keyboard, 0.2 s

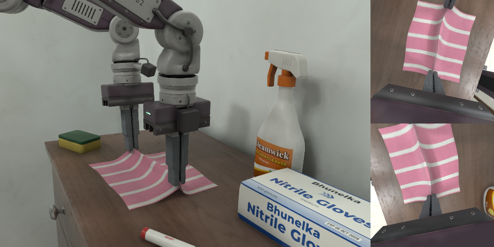R -8 261 574, 1 100 2, 84 -2 54, 2. L -118 260 746, 7 99 -12, -84 0 -54, 2. Camera 1149, 1 26 96, 100 -3 0

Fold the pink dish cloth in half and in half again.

R> d5 r25 w15 i3 q7 l2 L> a15 r25 w1 q7 z2
